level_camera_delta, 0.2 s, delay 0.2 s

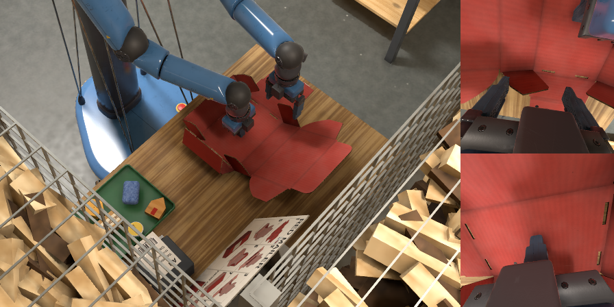R 94 1709 1020, 8 99 9, -66 12 -74, 0. L 221 1638 1076, 4 100 -4, -72 5 69, 94. Base. Camera 2503, 3 87 48, 100 -4 0

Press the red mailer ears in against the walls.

R499512500500500500500 L478495534511522508499 B500500500
